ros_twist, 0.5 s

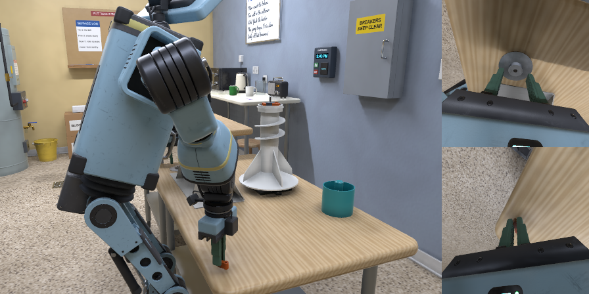R 124 -426 33, 0 0 -100, 74 67 0, 8. L 224 431 41, 0 -17 -99, 100 0 0, 48. Base. Camera -125 -1123 494, 34 91 -24, 94 -35 -1

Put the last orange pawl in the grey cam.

right_twist: {linear: {x: 0.090, y: -0.013, z: 0.123}, angular: {x: -0.01, y: 0.00, z: 0.10}}
right_gripper: {position: 0.000}
left_twist: {linear: {x: 0.000, y: 0.000, z: 0.000}, angular: {x: 0.00, y: 0.00, z: 0.00}}
left_gripper: {position: 0.048}
cmd_vel: {linear: {x: 0.000, y: 0.000}, angular: {z: 0.000}}
